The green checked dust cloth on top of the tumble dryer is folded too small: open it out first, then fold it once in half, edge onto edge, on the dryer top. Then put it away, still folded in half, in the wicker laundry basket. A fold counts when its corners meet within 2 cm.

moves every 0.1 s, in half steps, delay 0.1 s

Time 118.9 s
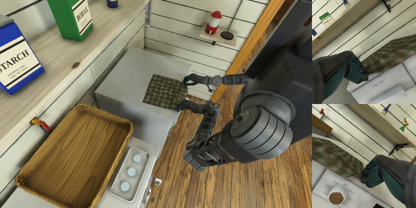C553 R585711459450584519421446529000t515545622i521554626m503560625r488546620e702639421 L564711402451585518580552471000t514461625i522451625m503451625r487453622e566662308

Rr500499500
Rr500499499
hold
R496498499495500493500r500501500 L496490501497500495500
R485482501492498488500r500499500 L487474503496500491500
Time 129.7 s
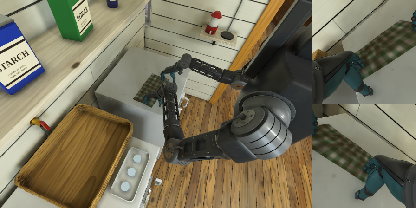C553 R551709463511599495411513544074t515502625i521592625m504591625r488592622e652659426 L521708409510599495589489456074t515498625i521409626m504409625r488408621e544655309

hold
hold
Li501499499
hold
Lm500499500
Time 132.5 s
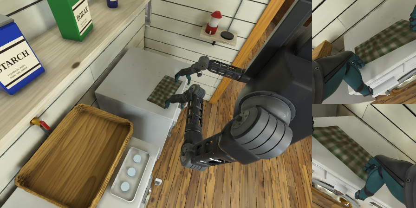C553 R579710461503600498406503534074t515502625i521591626m504591625r488592621e685651421 L558709403503600499594497466074t515498625i521409626m504409626r488408621e564662305

R520520492513500534500 L522520493513500534500
R518522494513500536500 L520520494513500536500
R520520494513502536500 L518520494513500536500
R522518494513502534500 L518520494513500536500
R518516494513500534500m500498500 L516520493515500534500
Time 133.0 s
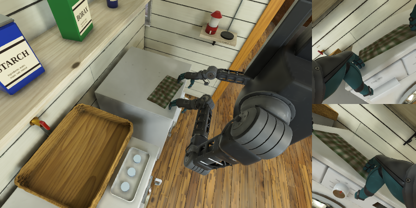C553 R583713460472595510410470533075t515502625i521592626m504593625r488592621e696645414 L562714402472596510590529467074t515498625i521409626m504409626r488408621e568662304

R515516495513500536500i500499500 L515520495515500534500
R513514497510500529500 L513516497511500527500
L507508497505500515500m499500499
Lm499501499
hold
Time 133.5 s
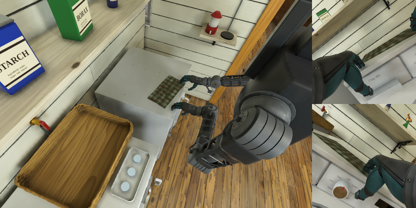C553 R585716459452586517419449529074t515502625i521592626m504591625r488592621e700641419 L564717401452586518581551471074t515498625i521409626m504408625r488408621e571663306

hold
hold
Rm501500500
L500496500499502496500t500513499i500487499m501486501r500489500
Ri500499499 L502486498496502489500t500514498i500486498m501485500
L496478499492504482500r500491500
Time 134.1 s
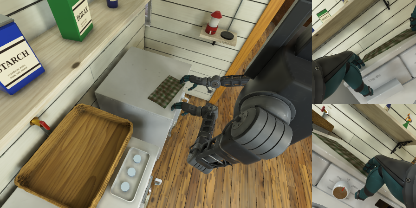C553 R585716459452586517419449529074t515502625i521592626m505591625r488592621e700641419 L564716401454587517581549470089t515505624i521400626m504401626r488402622e570663305

Rm499500500 L485476503491508477500r500494500
L472478508491510477500
Ri500501501m499500500 L464482513491510477500
L462490514490510479500
L458500515491508484500
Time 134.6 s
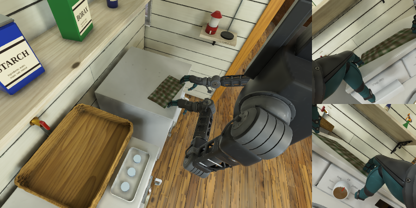C553 R585716459452586517419449529074t515502625i521592625m504591625r488592621e700641419 L559711403472595513587530461096t515512623i520399626m504394625r488393621e563662301

L463506512494506489500
L473510511497504493500e479494504
L485508505499502496500
L491506502
Ri500499499 L498502500
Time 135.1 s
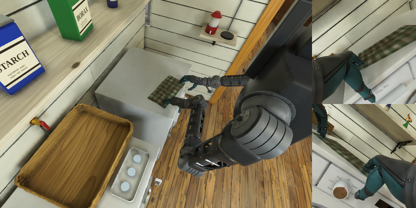C553 R585716459452586517419449529074t515502625i521592626m504592625r488592621e700641419 L552713405481598510587522456096t515512623i520399626m504394625r488393621e559661302

hold
Li501495498
hold
Ri500500501
Rm501500500
R500502500 L500502500
R500504500 L500504500
R500508502 L500506500
L502508500
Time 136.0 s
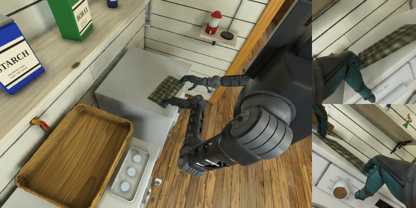C553 R585716459452586517419449529074t515502625i521592626m504592625r488592621e699641420 L552713405481598510587522456096t515512623i521398625m504394625r488393621e559661302

R500506500i500499500m499499500 Li500495498
L500506498
R500508498 Li500495498
L500506498m499501501
Ri500498500
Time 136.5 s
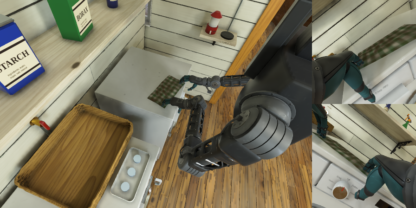C553 R585716459451585518420448529075t515502625i521593625m504592625r488592621e699641420 L552714405480597511587523456096t515512623i521395624m504393625r488393621e559661302

hold
Rm500498501 Li501496499
Ri500497500 Lm500502501
Rm500497501
Li500502500m500503501
Li500503501
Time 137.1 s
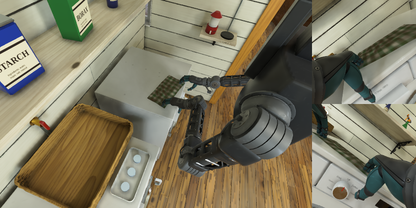C553 R584716459451585518420448529075t515502625i521592625m504592625r488592621e699641420 L552714405480597511587523456096t515512623i521393623m504392625r488393621e560661302

Ri501497501
Rm500497500 Lm500503501
hold
Lm500504501
Ri500497500
R502508498
hold
hold
hold
hold
Lm500504501
Lm500505502
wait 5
Lm500504501
hold
hold
hold
Ri500498501 Lm500504500
hold
hold
hold
hold
Ri500497500
hold
hold
hold
Lm500505502
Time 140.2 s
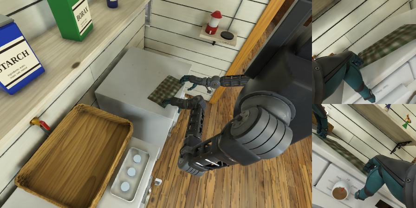C553 R584716459451585518420448529074t515502625i521591625m504591625r488592621e699641420 L552714405480597511587523456096t515512623i521394624m504394626r488393621e559661302

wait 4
R505508497 L505508495
R507510497 L512508492498498498500
R511510496498498498500 L523508489498494498500
R515510495498496498500 L534508485498492498500
R519508496499494496500 L542506485499490496500
R522508494499494496500i500496500m499496500 L545506483499488496500
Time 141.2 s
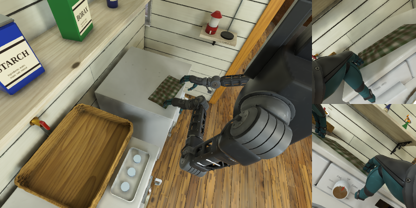C553 R586716459450585517419447527075t515502625i521592625m504592625r488592621e700639423 L556714404479597510588524460096t515512623i521394624m504392625r488393621e564662302

R522508494498494498500 L547506482498488498500m499507501
R522508494498494498500 L547506482498488498500m499508501
R522508494499492496500i500495501m500495500 L549506484498488498500
R522508494 L546506486497488497500e528502510
R520508494498494498500 L544506487497488497500
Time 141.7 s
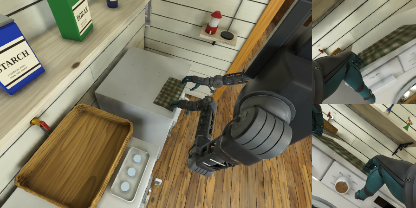C553 R590716458450585514418448522075t515502625i521592625m504592625r488592621e703634429 L567714400478597508592523469096t515512623i521394624m504393625r488393621e572663303

R518510494498494498500 L538504486498490498500m500507501
R517510496m500495500 L536504487499490496500
R515508495499496496500 L529506490499492496500m500507501
Ri500494500m500494500 L518506494
L509506496
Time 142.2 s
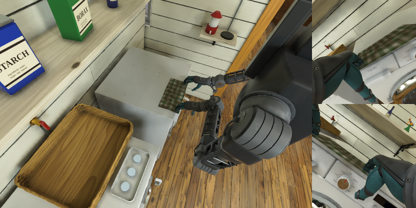C553 R592716458449585512417448519075t515502625i521592626m504592625r488592621e703631433 L575714398478597506594523476096t515512623i521394624m504394625r488393621e577663305

R505510497
Lm499506501
hold
hold
hold
hold
Ri500495501
hold
Lm499505502
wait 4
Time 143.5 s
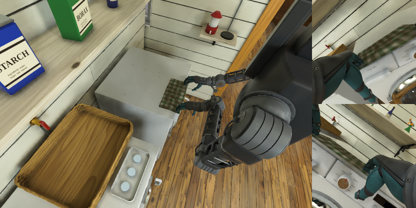C553 R592716458449585512417448519074t515502625i521591625m504591625r488592621e703631434 L575714398478597506594523476096t515512623i521394624m504394626r488393621e578663305

hold
hold
Ri500495500
Lm499505501
hold
hold
hold
hold
Rm501496500
hold
Lm500505500
hold
hold
Ri499495501m500496500 Lm499504501
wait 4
Rm500495500
hold
Lm499505502
hold
hold
Ri499494500
hold
Lm500504501
R505508497 L501504496500500500500t500490501i500508501m500508500r500506500
R505500497497504495500m500496500 L499498496501502504500i500510502m500512500r500512500
R503492497497506495500 L495492497502502509500t500491501i500508501m500512500r500512500
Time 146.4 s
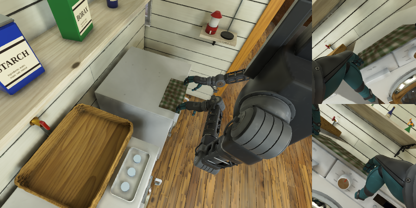C553 R592716458449585512417448519074t515502625i521591625m504591625r488592621e704631433 L575714398477597506594524476094t515507624i521399625m504397625r488397622e577663305

R492490498497506497500i500496500 L484490500503504513500t500494500i500506500m500505500r500505500
R479490504498506498500i500498500 L474494507505504515500m500504500r500504500
R466494507500508500500i501503500m500503500 L463500510504506517500t500496501i500501500m500501500r500505500
R462498506500508500500i501505500 L459506509506506520500t500499500i500502500m500502500r500502500
R462500506500508500500m500503500 L457510511506508520500
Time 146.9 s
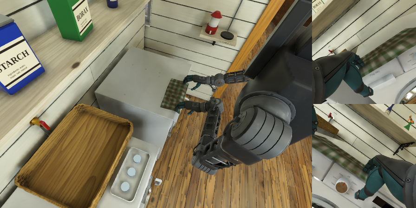C553 R588714458451586514417450525071t515502625i521588626m504589625r488592621e702636426 L569712399465593510589536473076t515498624i521406625m504407625r488409621e573663305

R461500508500510500500 L456510513506508518500
R466500507500508500500m500501500 L463508512507506516500e472498506
R472500504500506500500 L470506508505504513500
R485500503 L485504505504504509500
L493502503
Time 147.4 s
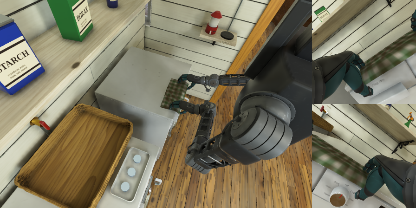C553 R580714460453586517419450530074t515502625i521591625m504591625r488592621e697644418 L559714402453586517581550471075t515498624i521409625m504408625r488408622e567662306

hold
hold
hold
R500500500t500504500i500495500m500495500r500495500 L500500498t500494500i500506500m500505500r500505500
R500500502
R498498502t500504500i500495500m500495500r500495500 Lt500494500i500506500m500505500r500505500
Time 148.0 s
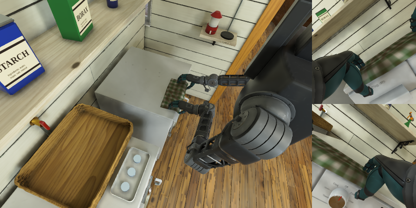C553 R580714460453586517419450530069t515504625i521588625m504589625r488589621e697644418 L559714402452586517581551471069t515496624i521412625m504410625r488410622e567662305

R498498502t500504500i500495500m500495500r500495500 L500498500t500494500i500506500m500505500r500505500
R500496500i500495500m500495500r500495500 L500496500t500495500i500505500m500505500r500505500
R502494500t500504500i500495500m500495500r499495500 L502494498t500495500i500505500m500505500r500505500
R504494499t500504500i500495500m500495500r499495500 L504494499t500495500i500505500m500505500r500505500
R506494499t500504500i500495500m500495500r500495500 L507494497t500496500i500505500m500505500r500505500
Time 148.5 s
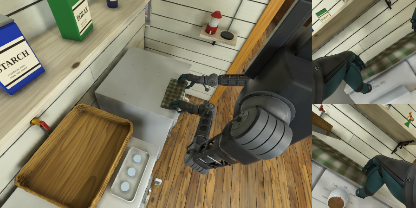C553 R580713460453586517419450530057t515509625i521581625m504581625r487582621e697644418 L559713402452586517581551471053t515488624i521420625m504418626r488418622e567662305

R507494497t500504500i500495500m500495500r500495500 L507494497t500496500i500505500m500505500r500505500
R504494499t500504500i500495500m500495500r500495500 L507494497t500496500i500505500m500505500r500505500
R505494497t500504500i500495500m500495500r500495500 L504494499t500496500i500505500m500505500r500505500
R505496497t500504500i500495500m500495500r500495500 L504496499t500496500i500505500m500505500r500505500
R507496497t500505500i500495500m500495500r500495500 L504496499t500496500i500505500m500505500r500505500
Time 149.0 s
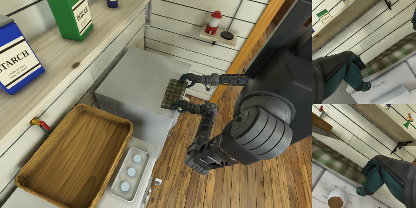C553 R581712460453586517419450530043t515515625i521573625m504573625r487574622e699643417 L560712401452586517581551471040t515482624i521428625m504426626r488426622e568663305

R506498499t500505500i500495500m500495500r500495500 L506496499t500496500i500505500m500505500r500505500
R504496499t500505500i500495500m500495500r500495500 L504496499t500496500i500505500m500506500r500505500
R504496499t500505500i500495500m500495500r500495500 L505498497t500496500i500506500m500506500r500505500
R505496497t500505500i500495500m500495500r500495500 L505498497t500496500i500506500m500506500r500505500
Rt499506500i500495500m500495500r500495500 Lt500496500i500505500m500506500r500505500
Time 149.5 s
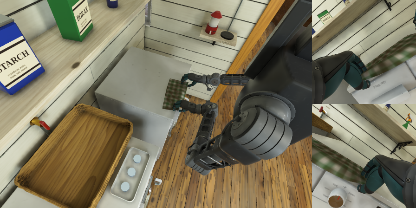C553 R583711459453587517419450530028t516522625i521565626m504565625r487566622e700642417 L562711401452586517581551471027t515477624i521435626m504435626r488434622e568663304

Rt499506500i500495500m500495500r500495500 L502498500t500496500i500506500m500506500r500505500
R502500500t500506500i500494500m500495500r500495500 L502498500t500496500i500506500m500506500r500505500
R504500499t500506500i500494500m500495500r500495500 L502498498t500495500i500506500m500506500r500505500
R504498499t500506500i500494500m500495500r500495500 Lt500495500i500506500m500506500r500505500
Rt500506500i500494500m500495500r500495500 L502500498t500495500i500506500m500506500r500505500
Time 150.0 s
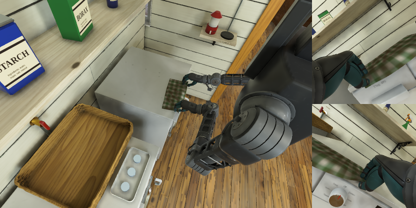C553 R583710459453586517419450530011t515531625i521557626m504558625r487558622e701641417 L562711401452586518581551471012t515471624i521444626m504444626r488441622e568663304

R502498498t500506500i500494500m500495500r500495500 L502500498t500495500i500506499m500506499r500505500
R502500498t500506500i500493499m500495500r500495500 Lt500495500i500507498m500506499r500505500
R504504499t500507499i500493498m500494499r500495500 Lt500495500m500505500r500505500
Rt500508499i499496499m500493499r500495500 L502500500t500495500r500505500
Rt500512496i499493497m500496498r500496500 Lt500494500r500505500
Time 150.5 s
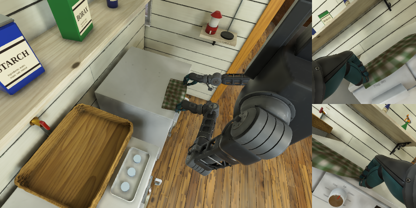C553 R583710459452586517419449530002t515535626i522552626m504552626r487551622e701641417 L563710401452586518581551471000t515464625i521452624m504452626r488449622e569663304

Rt502526491i498485494m501493496 Lt500493500
Rt504538482i497478489m501489493r501494497 Lt500493500
Rt505541479i497476488m501488493r502493497 Lt500492499
Rt505540480 Li499500500m500501499
Rm501489494r501495498 Lt501483493i499507497m500505497
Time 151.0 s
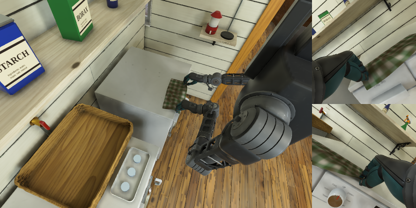C553 R584709459452586517419449530000t515537625i522552626m504551625r487548621e701641417 L563710401452586517581551471000t515460626i521450625m504453626r488453622e569663304

Lt503471486i498515493m501508495
L498500498t505464480i498521490m501511494
hold
L500500498t504469482
hold
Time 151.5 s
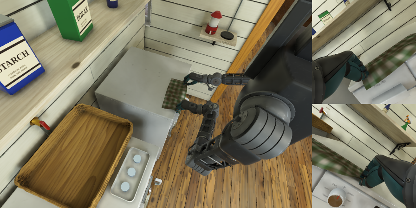C553 R584709459452586517419449530000t515537625i521552626m502550625r487547621e701641417 L563710401452586518581551471000t515453623i521448626m505455625r488453622e569663304

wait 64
L500492500
Rt504534484i498478490m502491495 L502484500500500502500t503479489i498513494m500502498r499493501
R503506497t503530487i498480491m502492496r501497499 L508486500501500506500t501509501i500489501m499476504r498475503
Rt503527489i498482493m502493497 L517494498504500509500t500533502i501471501m499459502r498464501
R503504497t503525490i499483493m502494497r501498499 L519498496506500511500t501539503i501464500m499459501r500467499
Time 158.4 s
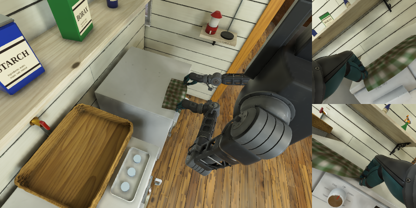C553 R584709459452586517419449530000t515537625i521553626m503551625r487547621e701641417 L563708401450585518579553471000t515456623i520443626m504443627r486438624e569663304

R501502496t502524491i497484494 L517500496506500511500t500536500i500473499m500477498r502481498
R500502498i494487494 L517504496504500511500i500486498m500489498r502488498
R500500498t502523492r500499499 L520508494504498511500
Rt504522493 L521510496503500513500r500496499
R500498500m500494498 L521510498505500513500
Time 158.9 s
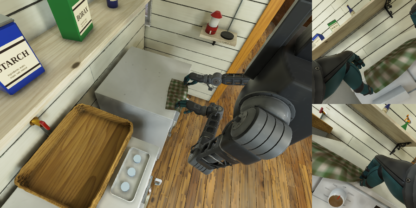C553 R584709459453586517419450530000t513536625i522551626m504551625r488547621e701641416 L568709400441578521574562474073t515497624i521409626m504408626r488408622e573663306

L513510499506500511500
Rt503521493 L508508500504500511500
Ri498487495 L502508500503500507500
Rt503520493m501494497 L500508500
L500508500
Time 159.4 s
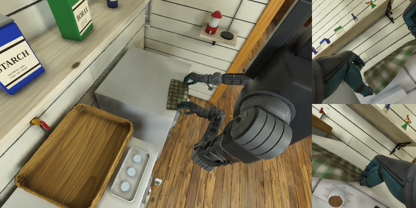C553 R584709459453586517419450530000t513537626i522552626m504551626r487547621e701641416 L570711400435572524568569476074t515498624i521409626m504408626r488408621e576663309

L500508500
L498508502
L493510503
L491508502
L491508502
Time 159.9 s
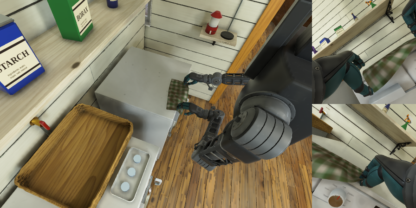C553 R584709459453586517419450530000t513536626i522551626m504551626r487547621e701641416 L569713400435572523568569476074t515498624i521409626m504408626r488408621e576663309

L493508503
L493508505
L489506506
L483508504
L480508506
